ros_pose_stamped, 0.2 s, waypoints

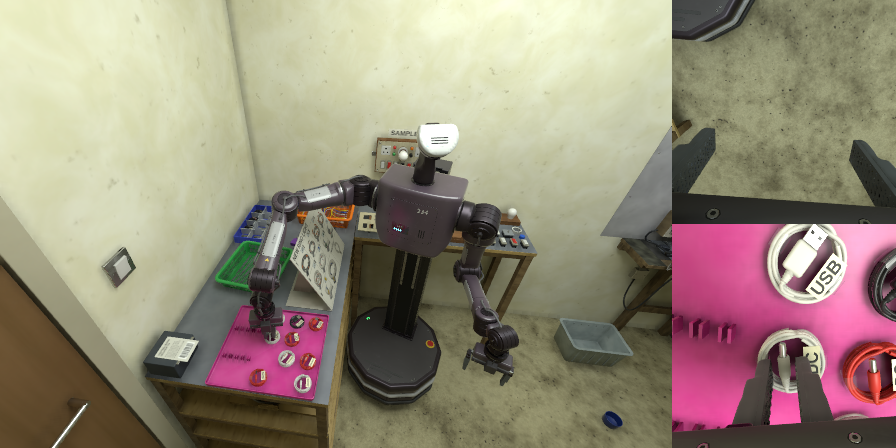R 564 -349 831, 0 0 -100, -56 83 0, 18. L 323 369 780, 0 0 -100, 0 100 0, 110. Base. Camera 1045 167 1818, -72 -37 -59, -46 89 0
right_pose: {position: {x: 0.5636, y: -0.3490, z: 0.8307}, orientation: {x: -0.290, y: 0.957, z: -0.001, w: 0.001}}
right_gripper: {position: 0.0182}
left_pose: {position: {x: 0.3235, y: 0.3687, z: 0.7799}, orientation: {x: 0.000, y: -1.000, z: 0.000, w: 0.001}}
left_gripper: {position: 0.1100}
base: {forward: 0.0000, left: 0.0000, turn_left: 0.000}

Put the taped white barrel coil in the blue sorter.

right_pose: {position: {x: 0.5633, y: -0.3493, z: 0.8297}, orientation: {x: -0.290, y: 0.957, z: -0.002, w: 0.002}}
right_gripper: {position: 0.0002}
left_pose: {position: {x: 0.3235, y: 0.3689, z: 0.7799}, orientation: {x: 0.000, y: -1.000, z: 0.001, w: 0.001}}
